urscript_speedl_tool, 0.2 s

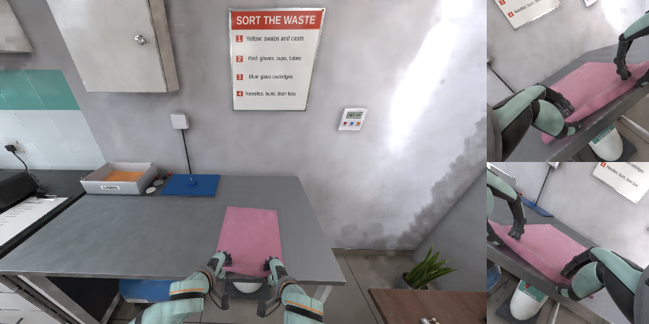R 76 584 282, -27 92 28, 9 -26 96, 15, tips 13 26 104, 18 51 104, 4 56 104. L -53 583 298, 32 92 22, -9 26 -96, 18, tips 14 -24 104, 18 -56 105, 4 -54 105. Base. Head 1 27. Camera 599, 0 50 87, 100 0 0

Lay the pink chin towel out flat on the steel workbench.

speedl(in_tool([0.001, -0.002, 0.000, 0.00, 0.00, 0.00]), a=5) # right
rq_move(231) # right
set_thumb([0.002, 0.034, -0.007]) # right
set_index([0.000, -0.020, -0.005]) # right
set_middle([0.000, -0.012, -0.003]) # right
speedl(in_tool([0.000, 0.003, 0.000, -0.01, 0.01, 0.00]), a=5) # left
rq_move(252) # left
set_thumb([0.006, -0.061, -0.018]) # left
set_index([-0.001, 0.040, -0.013]) # left
set_middle([0.000, 0.025, -0.007]) # left
set_base([0.000, 0.000, 0.00])
set_head([0.00, 0.00])
